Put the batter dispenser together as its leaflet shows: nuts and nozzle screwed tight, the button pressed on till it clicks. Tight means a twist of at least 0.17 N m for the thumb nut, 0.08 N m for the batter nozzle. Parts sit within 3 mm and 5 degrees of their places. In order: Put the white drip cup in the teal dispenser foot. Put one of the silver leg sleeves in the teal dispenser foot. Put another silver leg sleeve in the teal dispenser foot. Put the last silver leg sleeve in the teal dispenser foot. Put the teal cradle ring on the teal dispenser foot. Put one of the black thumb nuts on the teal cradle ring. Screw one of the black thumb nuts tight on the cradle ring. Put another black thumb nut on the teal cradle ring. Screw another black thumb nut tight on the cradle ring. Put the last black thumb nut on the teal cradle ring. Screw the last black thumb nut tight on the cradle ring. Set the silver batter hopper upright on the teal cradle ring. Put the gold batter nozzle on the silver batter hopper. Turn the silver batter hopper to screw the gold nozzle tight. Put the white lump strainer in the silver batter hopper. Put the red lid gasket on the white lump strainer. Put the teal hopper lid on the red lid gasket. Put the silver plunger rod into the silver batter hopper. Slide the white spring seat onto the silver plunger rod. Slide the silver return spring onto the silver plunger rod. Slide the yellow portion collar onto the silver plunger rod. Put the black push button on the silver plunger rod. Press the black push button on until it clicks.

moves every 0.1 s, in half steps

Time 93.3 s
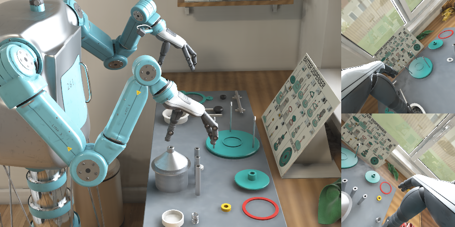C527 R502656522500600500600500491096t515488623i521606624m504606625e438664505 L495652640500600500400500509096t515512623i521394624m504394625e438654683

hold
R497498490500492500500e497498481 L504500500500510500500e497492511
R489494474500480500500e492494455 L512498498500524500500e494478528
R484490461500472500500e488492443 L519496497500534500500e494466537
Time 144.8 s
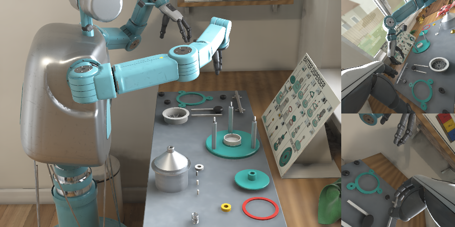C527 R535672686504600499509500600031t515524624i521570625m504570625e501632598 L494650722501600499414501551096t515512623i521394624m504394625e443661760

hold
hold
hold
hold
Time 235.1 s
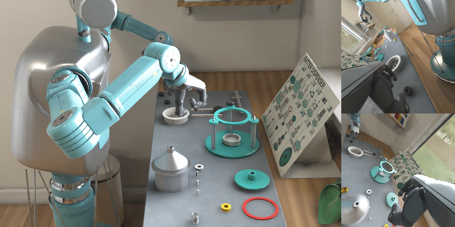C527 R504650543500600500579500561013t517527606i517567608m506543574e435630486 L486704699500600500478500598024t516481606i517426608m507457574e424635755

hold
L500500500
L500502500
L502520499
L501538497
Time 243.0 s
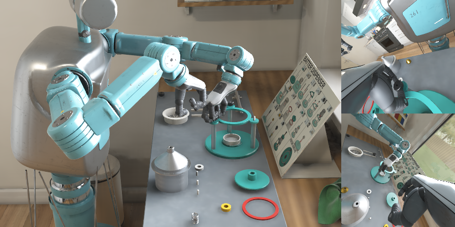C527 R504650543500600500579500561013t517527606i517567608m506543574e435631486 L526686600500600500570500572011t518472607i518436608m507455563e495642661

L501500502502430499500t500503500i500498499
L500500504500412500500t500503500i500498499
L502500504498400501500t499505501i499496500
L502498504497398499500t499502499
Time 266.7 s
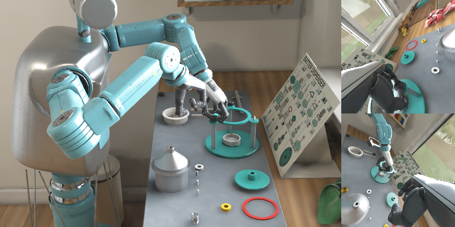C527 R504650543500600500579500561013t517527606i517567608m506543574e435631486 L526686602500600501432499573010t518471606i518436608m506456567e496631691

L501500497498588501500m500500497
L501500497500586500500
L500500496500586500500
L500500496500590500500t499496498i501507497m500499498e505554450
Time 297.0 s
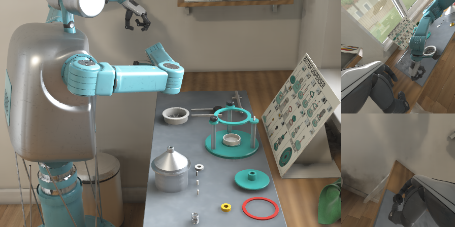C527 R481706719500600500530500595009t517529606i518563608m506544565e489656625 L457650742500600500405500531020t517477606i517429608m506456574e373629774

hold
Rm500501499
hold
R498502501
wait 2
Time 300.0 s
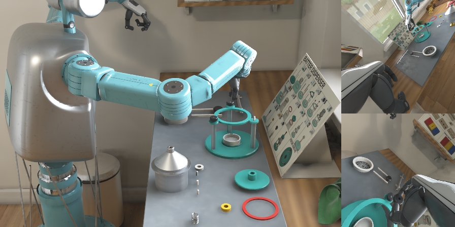C527 R546676622499600501508499600010t517529606i518563608m506545563e493643555 L457650742500600500405500532020t517477606i517429608m506456574e373629774

R558514409498494501500
R557514411497494499500
R555514419
R542520442499498498500
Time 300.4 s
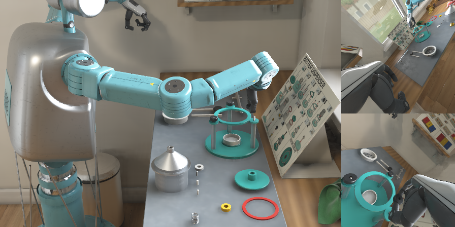C527 R558679604499600501505499600010t517529606i518563608m506545563e494643557 L457650742500600500405500532020t517477606i517429608m506456574e373629774

R524528467
R510522485497498499500
hold
hold
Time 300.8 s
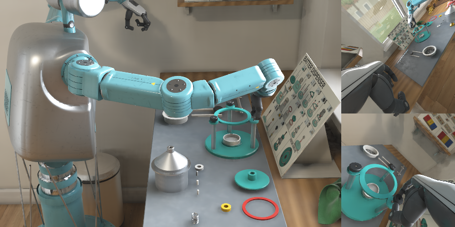C527 R560683601499600500504500600010t517529606i518563608m506545563e495644559 L457650742500600500405500531020t517477606i517429608m506456574e373629774

hold
R499504503
R497510504
R499516503
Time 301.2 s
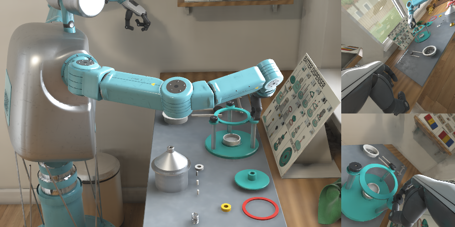C527 R559684601500600500504500600010t517529606i518563608m506545563e495644559 L457650742500600500405500532020t517477606i517429608m506456574e373629774

R498516501
R500512500
hold
hold
hold
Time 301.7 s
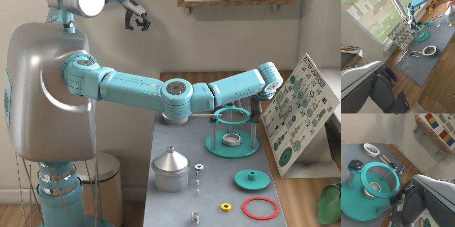C527 R559686601500600500504500600010t517529606i518563608m506545563e494645559 L457650742500600500405500532020t517477606i517429608m506456574e373629774

R500502500500542500500e478502449
R502502499499584498500
R499500498500600500500
R499500498502598499500
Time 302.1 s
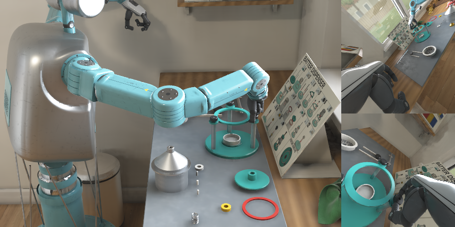C527 R559686601500600499549501587010t517529607i518562607m506545563e488646546 L457650742500600500405500532020t517477606i517429608m506456574e373629774

R499502498502596499500
R499500498502594499500
R499502498502598499500
R497502499500602500500e514494518
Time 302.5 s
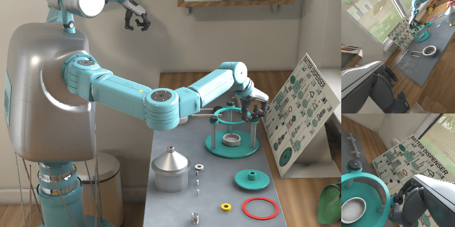C527 R559686600500600500594500535010t517529606i518562607m506545563e484644541 L457650742500600500405500531020t517477606i517429608m506456574e373629774

R497502499500604500500
R497502499500606500500
R497502499500608500500
R497502499498606501500e542502580
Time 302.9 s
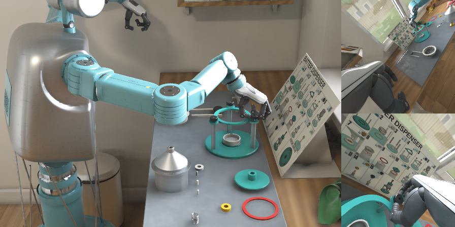C527 R558686600501600501592500461010t517529606i518562608m506545563e491645551 L457650742500600500405499531020t517477606i517429608m506456574e373629774

R497502499498606501500
R498500501499606503500t499502500e537496596
R496500502499578503500t500501500i501497499
R498498501t501500500i500499500
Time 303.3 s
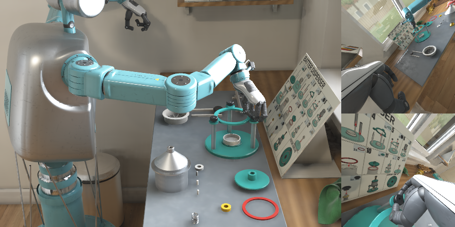C527 R558686600501600501546500411010t516529607i518563608m506545563e498644568 L457650743499600500405499531020t517477606i517429608m506456574e373629774

R500498500499480503500t501499499i500501500
R502500499498430501500t501498499i500501499e481490438
R502500499500400500500t500497499i500502499
R500498500501392502500t499496500i499503500
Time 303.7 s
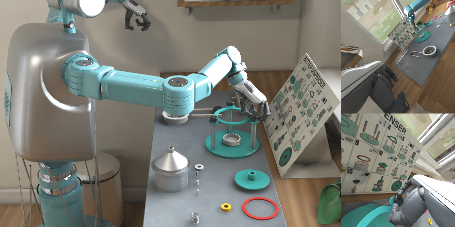C527 R558686600501600500577499436013t517526606i518565607m506545563e494643558 L457650742500600500405500532020t517477606i517429608m506456574e373629774

R500498500501390502500t499496500i499504500
R502500499500390500500t500499500i500504500m500499503
R502498499500394500500m500499506e460496442
R503498501501398502500i500501500m500498507
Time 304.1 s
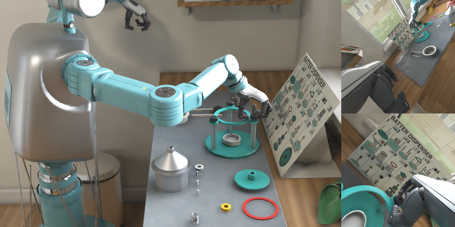C527 R558686600500600499600500510018t516524606i517569608m506544565e486643543 L457650742500600500405500532020t517477606i517429608m506456574e373629774

R503496501503400501500m500500506
R503498501503402501500m500500505
R504498500502404499500m500501504
R503498501502404499500
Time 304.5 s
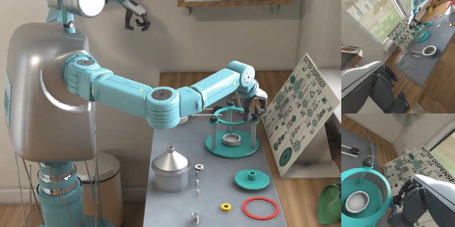C527 R559685600500600499569501573017t517524606i517569608m506543573e485644542 L457650742500600500405500532020t517477606i517429608m506456574e373629774

R501500502501402502500t501502500i500498500
R501502502501406502500t501505500i500495500m500500501e544498574
R502500504500412500500
R499498503499428498500i500495500
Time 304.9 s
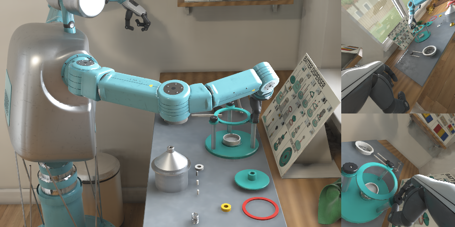C527 R559685601500600500508500600012t517527606i517566608m506544574e494644557 L457650742499600500405499531020t517477606i517429608m506456574e373629774

Rt500501500i501495500
R500500500498506501500t499497500i500497500
R501500497498548501500t499500499i500499499
R501500497500576500500t500504498i501498498m500500497
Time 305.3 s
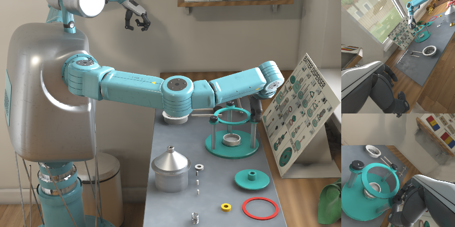C527 R559685601499600500507500600012t517526607i518563608m506543574e494644557 L457650743500600500405500532020t517477606i517429608m506456574e373629774

R500500496499590498500t500506498i501496497e450498409
R498500496499596498500m500500497
R499498498502598499500t501505499i501493498m500500497
R499498498502596499500m500500497
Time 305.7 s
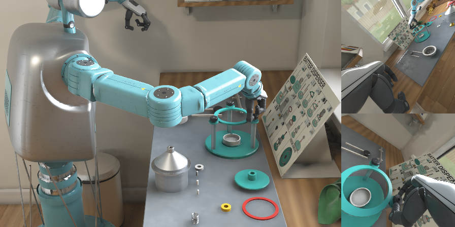C527 R559685600499600499568501574010t517528606i518564607m507544571e485643542 L457650742500600500405500532020t517477606i517429608m506456574e373629774

R497500499502598499500t501504498m500500497
R497500499500602500500i501494497m500500497
R498500501499608498500
R498500501499610498500m500500497
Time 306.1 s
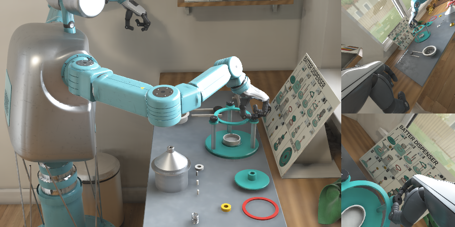C527 R559685600499600500600501509010t517529606i518564608m507544567e486642543 L457650742499600500405499531020t517477606i517429608m506456574e373629774

R498500501499610498500
R499500503499610498500m500500497
R499500503499610498500e542502589
R499500503498610501500
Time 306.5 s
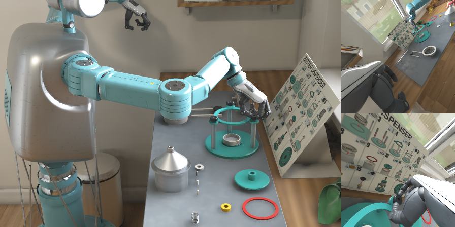C527 R558685600500600501576500435010t517529606i518564608m507544564e494643558 L457650742500600500405500531020t517477606i517429608m506456574e373629774

R499500503498592501500t500502499i500496499m500501500e530492588
R499500503498550501500t500501500i500499500m500500501
R501500502497496499500t500499500i500501500
R502500499500442500500t500498500i500501500
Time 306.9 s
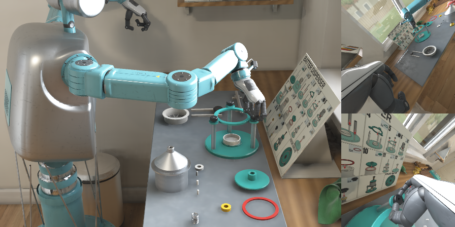C527 R558685600500600500547500412010t517529607i518565608m507544564e498642568 L457650743499600500405499532020t517477606i517429608m506456574e373629774

R504500498500406500500t500497501i500502500
R503500496500394500500t500496501i500502500e463494409
R502500499500392500500t500495501i500504500
R500500500500390500500t500497499
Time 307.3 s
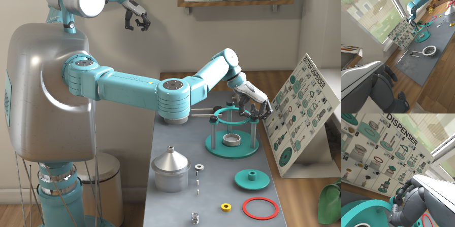C527 R558685600500600500594500465016t517524608i518568608m507544564e491642551 L457650742500600500405500532020t517477606i517429608m506456574e373629774

R500500500500390500500t500500499m500500505
R502500499503396501500m500500506
R504498500503400501500m500500506e479496473
R504498500502402499500m500500505
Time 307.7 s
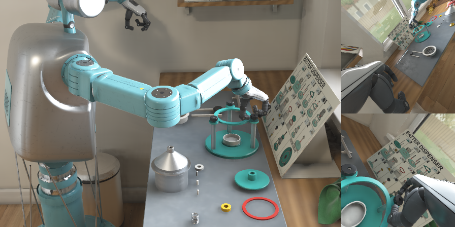C527 R559685600499600499592501540017t517524607i518570608m507543570e484642541 L457650742500600500405500531020t517477606i517429608m506456574e373629774

R503498501502404499500m500500504
R503500501503404501500
R501500502500402500500i500499500
R501498502502404499500t500505500i500494500
